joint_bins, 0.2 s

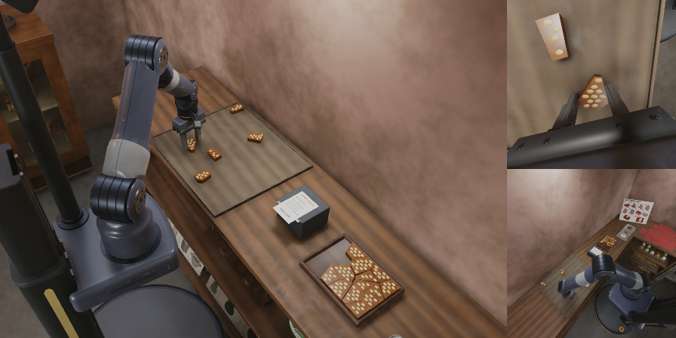R joints -48 55 79 0 47 123, 398 371 30, 0 -1 -100, -96 -26 0, 48. Torso joints 497. Base. Camera -34 -854 1130, 35 63 -69, 87 -49 0

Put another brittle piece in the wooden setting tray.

128 127 127 128 130 128 100 128 128 128 128
